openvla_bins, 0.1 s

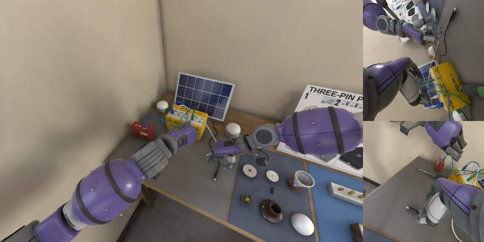R 141 177 565, -9 81 58, -91 -30 29, 11, tips 18 28 106, 17 66 108, 6 43 74, -10 40 66. L 1 28 550, -13 -36 92, -99 10 -10, 12, tips 17 -28 106, 17 -66 108, 6 -43 74, -10 -40 66. Base. Camera 574, 0 -69 -72

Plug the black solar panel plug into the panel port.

128 128 128 128 128 128 31 128 128 128 128 128 128 128 128 128 128 128 128 109 132 123 117 125 123 31 128 128 128 128 128 128 128 128 128 128 128 128 128 128 128
